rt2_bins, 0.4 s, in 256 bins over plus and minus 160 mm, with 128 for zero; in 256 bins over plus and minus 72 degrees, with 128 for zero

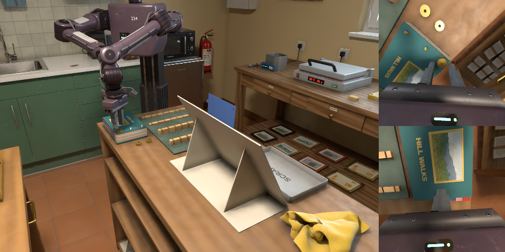R 466 81 67, 11 13 -98, 76 -65 0, 0. L 622 185 91, 0 0 -100, 100 -6 0, 33. Base. Camera 1556 823 603, -85 -29 -43, -32 95 0

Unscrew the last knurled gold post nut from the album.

0 128 128 125 128 128 128 255 128 128 113 128 128 92 179 128 128 128
